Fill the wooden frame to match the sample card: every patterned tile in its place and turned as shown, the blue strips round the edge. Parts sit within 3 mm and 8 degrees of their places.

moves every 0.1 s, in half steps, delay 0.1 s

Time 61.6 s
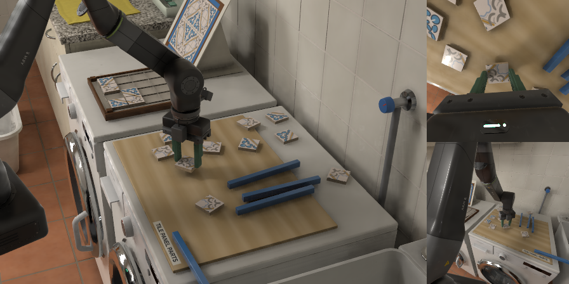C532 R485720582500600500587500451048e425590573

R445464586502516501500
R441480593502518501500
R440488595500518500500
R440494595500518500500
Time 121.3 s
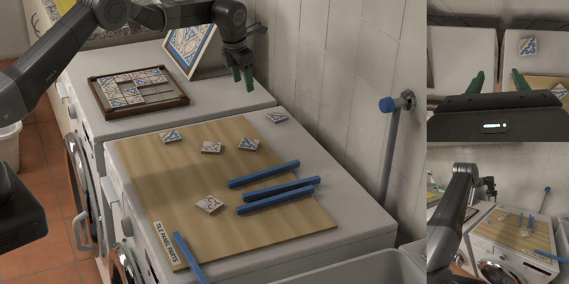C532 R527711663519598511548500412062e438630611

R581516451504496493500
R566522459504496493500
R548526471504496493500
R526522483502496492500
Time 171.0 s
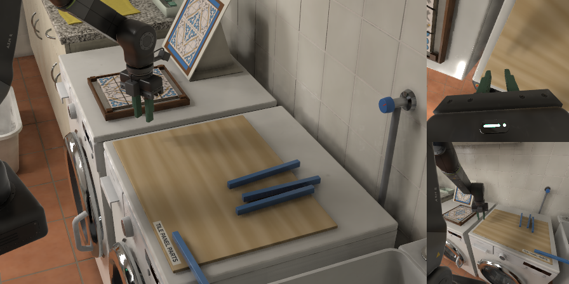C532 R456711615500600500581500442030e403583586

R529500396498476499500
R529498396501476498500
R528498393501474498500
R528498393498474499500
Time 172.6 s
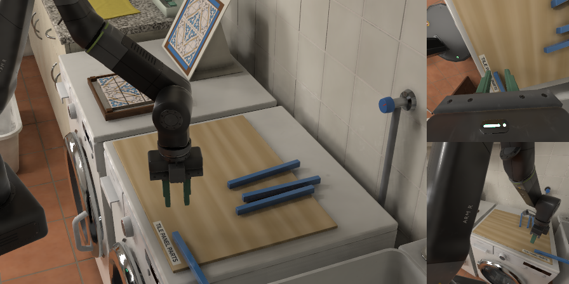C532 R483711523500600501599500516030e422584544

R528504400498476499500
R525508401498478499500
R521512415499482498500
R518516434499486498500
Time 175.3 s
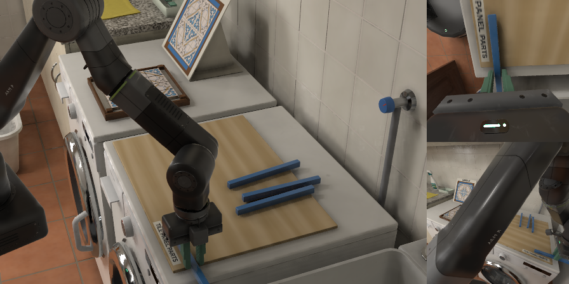C532 R491725493500600500592500540014e437598525

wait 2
R498484501
R496466505
R488450528
R476442551
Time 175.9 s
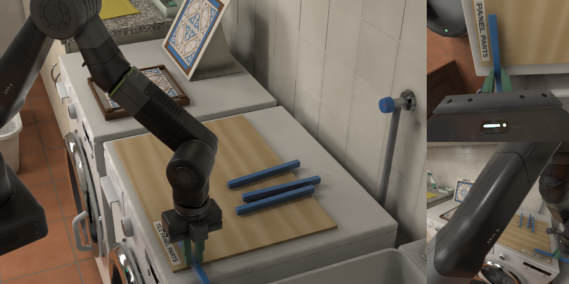C532 R491722493500600500592500540014e435596526

R467452576
R462468593
R459482601500500500500
R457488602
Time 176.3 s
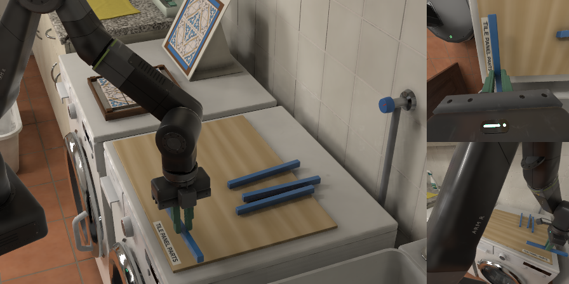C532 R484712509500600500592500540014e425587536

R457494602
R457496602502502501500
R457498602
R457498602
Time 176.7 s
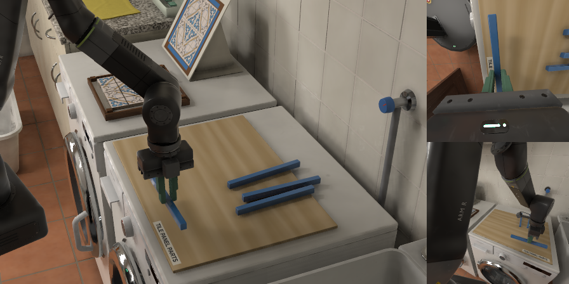C532 R475711532500600500592500539014e417581547

R456498604
R458498604
R459498603
R459498603500502500500
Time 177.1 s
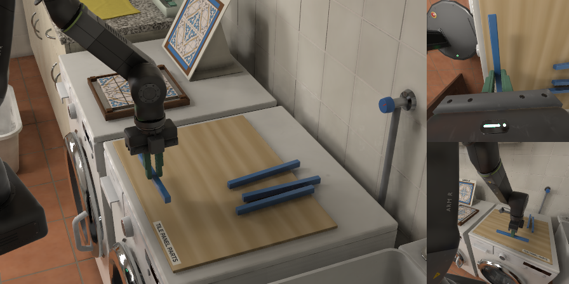C532 R466711554500600500592500539014e410578557

R457498602
R457498602
R459498603
R459498603
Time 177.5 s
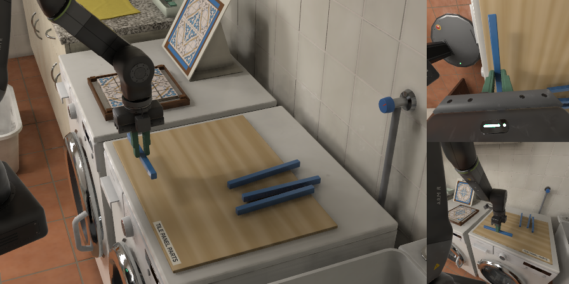C532 R456711577500600499592500538014e403577567

R459498603
R459498603502502501500
R459500603
R459500603
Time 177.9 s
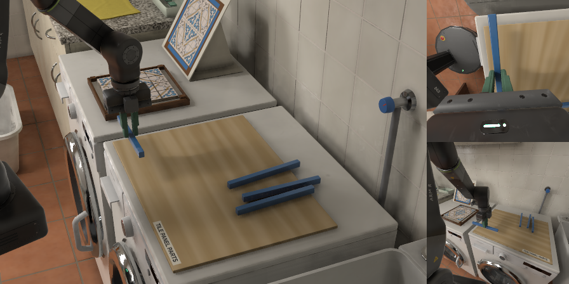C532 R447711600500600499593500538014e398577577

R461498603
R461498603
R459498603
R459498603
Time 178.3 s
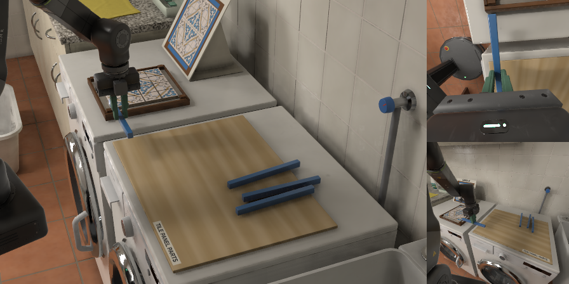C532 R438711622500600499593500537014e393580587

R459498603502502501500
R459500603
R459500603
R461502603
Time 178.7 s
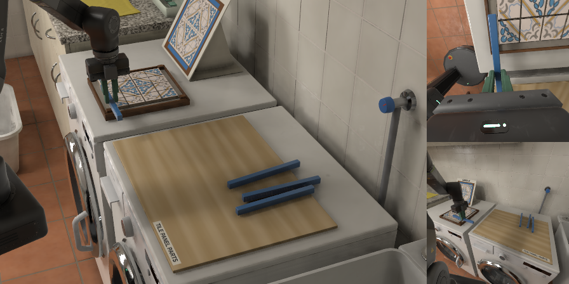C532 R429711645500600499593500536014e388584598

R459504601
R461506597
R465512581
R472516565
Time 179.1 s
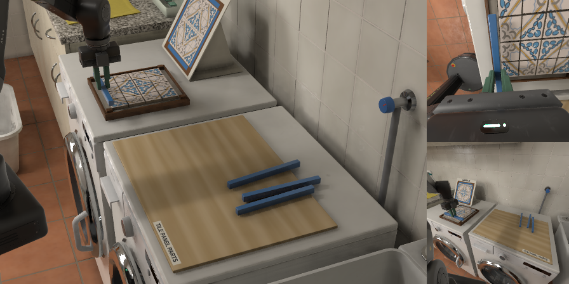C532 R420712668500600499593500536014e384591610

R484516539502502501500
R492514519
hold
R498500499
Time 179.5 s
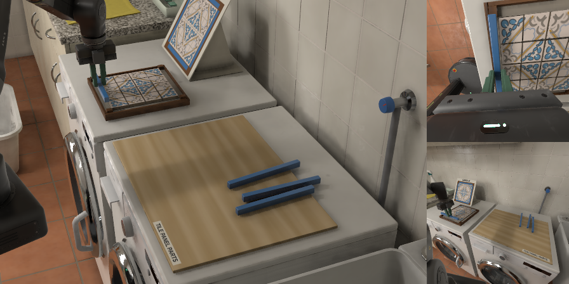C532 R416716678500600500593500536014e383596617

hold
hold
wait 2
R502498494
hold
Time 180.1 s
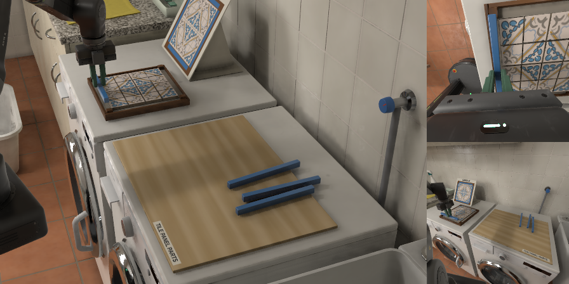C532 R415717678500600500593500536014e383596617

R502496494
R501496496
hold
hold
R499504498
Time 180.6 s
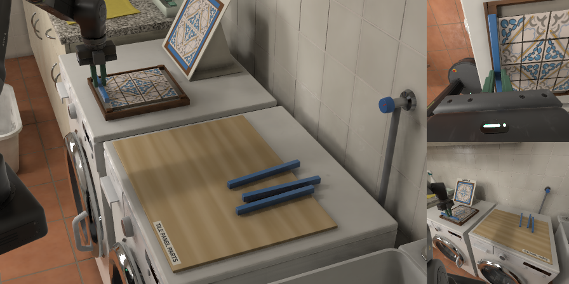C532 R416716678500600500593500536014e383596617

R499514498
R501520498
R501522498
R499518498
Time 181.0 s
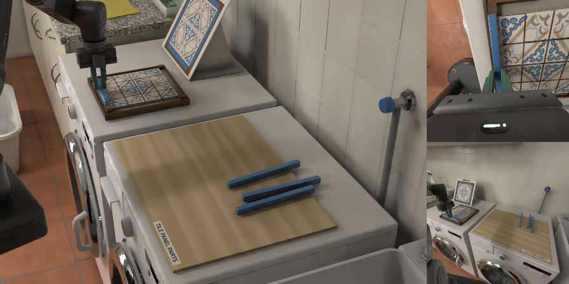C532 R416719678500600500593500536014e383597618

R499514498
R501508498
R501502498
hold
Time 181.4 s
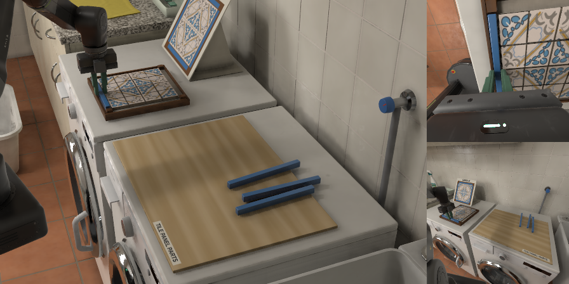C532 R416723678500600500593500536014e384599620

hold
R499500498500500500516
hold
hold
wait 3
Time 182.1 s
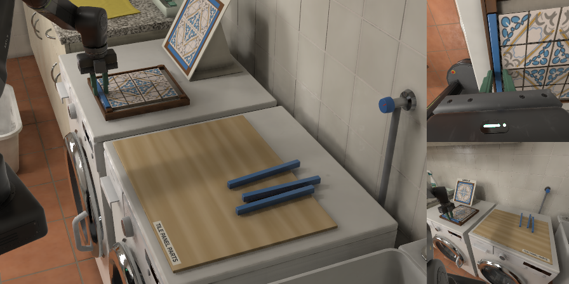C532 R416723678500600500593500536030e384599620

hold
hold
R501484496
R504468493
R521456477501504498500
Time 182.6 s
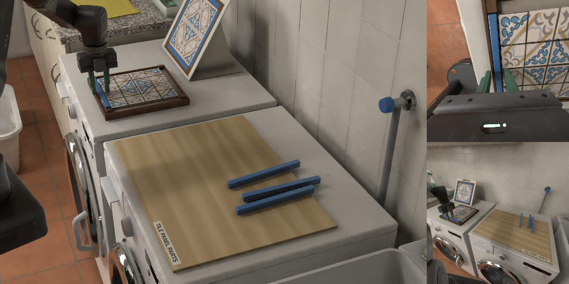C532 R416721678500600500593500536030e384599620

R544452459500510500500
R561460441500516500500
R573474432500520500500
R576484429500524500500
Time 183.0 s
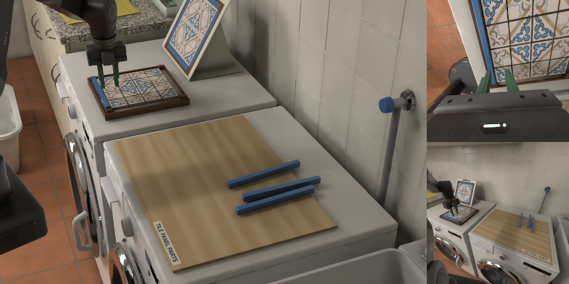C532 R427713668500600500596500527030e387593612

R576490427500528500500
R576494427498528499500
R576496427498528499500
R576498427500530500500
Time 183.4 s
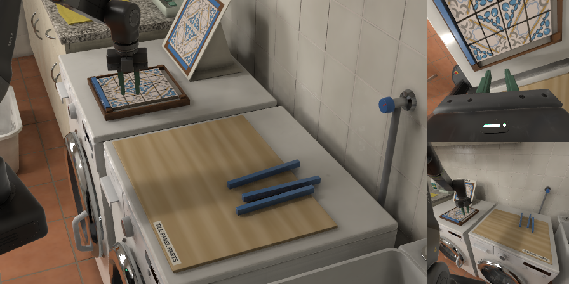C532 R444711653500600500600500507030e396590604

R576498427501530498500
R578498427501528498500
R578498429500528500500
R576500429498530499500
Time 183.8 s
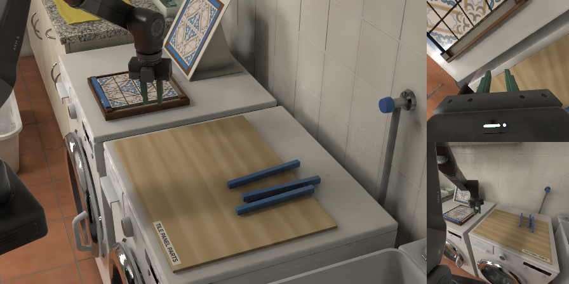C532 R462711637500600501599500484030e405589597

R576500427498530499500
R576498427500528500500
R576498429501528498500
R576498429499528498500
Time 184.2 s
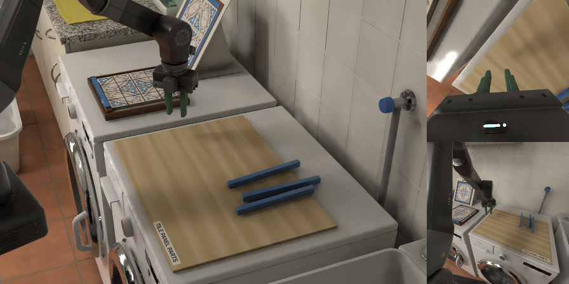C532 R479711621499600501593501462030e415591590

R576498429498528499500
R576500429500530500500
R576500429501530498500
R576498429498528499500
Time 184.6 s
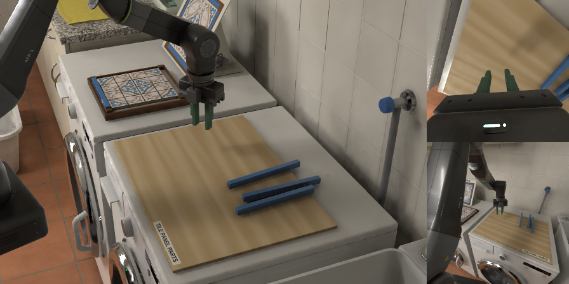C532 R496711605500600500582501442030e425595584

R576498429498528499500
R576502429501528498500
R576502429501530498500
R575504431500530500500
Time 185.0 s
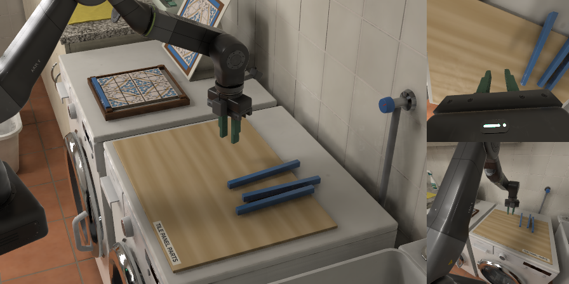C532 R514711590500600500567500426030e436601577

R570508433500528500500
R559514443498524499500
R547516456499518498500
R529516473501512498500
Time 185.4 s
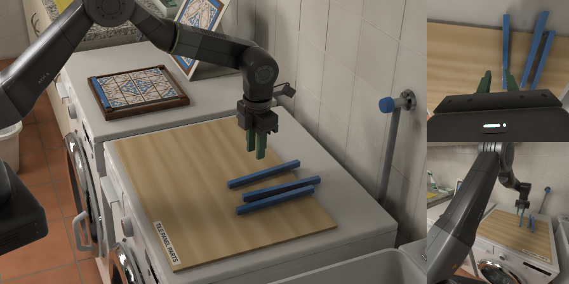C532 R529714576499600500551500414030e447610570

R512514487500508500500
R503508497
hold
hold
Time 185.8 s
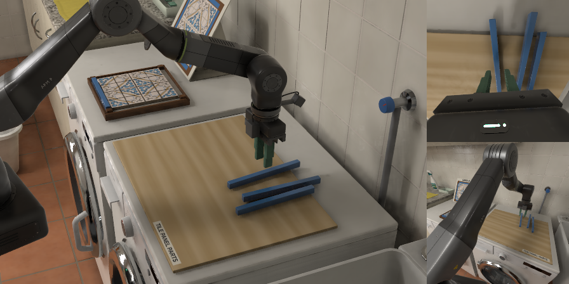C532 R532717573499600500547500412030e450614569

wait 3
R495498503
R493498502
hold
hold
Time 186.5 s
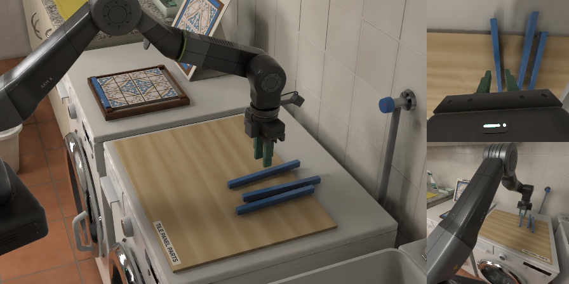C532 R532717574499600500547500412030e450614569

hold
R499508502
R499520502501502498500
R498528501
R496530501500500500500
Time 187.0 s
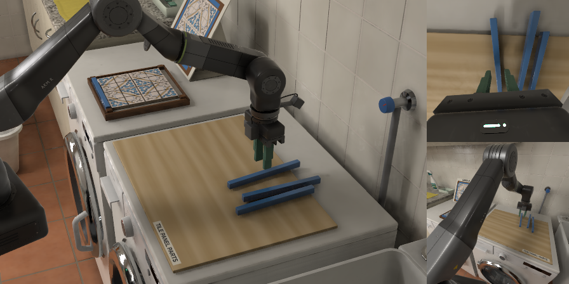C532 R532719574500600500546500411030e451615569

R498524499
R498516499500500500470
R498508501
R498502501
